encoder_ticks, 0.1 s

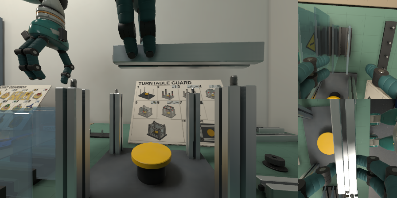R joints 136 39 -70 105 -59 96 99, 334 32 240, -1 -3 -100, -100 0 1, 24, tips 0 -22 145, 12 18 147, -12 18 146. L joints 139 90 -95 105 -64 98 43, 448 314 236, 0 0 -100, 100 1 0, 56, tips 0 37 145, 12 -35 146, -12 -36 147. Torso joints 418. Base. Head 6 0. Camera 190 9 171, 100 10 0, 10 -100 0
3601,2497,1254,3243,1375,3143,3170,24,0,-22,145,12,18,147,-12,18,146,3631,3077,964,3238,1319,3163,2536,56,0,37,145,12,-35,146,-12,-36,147,418,0,0,2048,2112,2049

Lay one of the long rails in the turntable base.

3618,2432,1248,3191,1369,3136,3184,9,0,4,133,12,-2,138,-12,-1,139,3631,3077,964,3238,1319,3163,2536,56,0,37,145,12,-35,146,-12,-35,147,418,0,0,2048,2111,2049
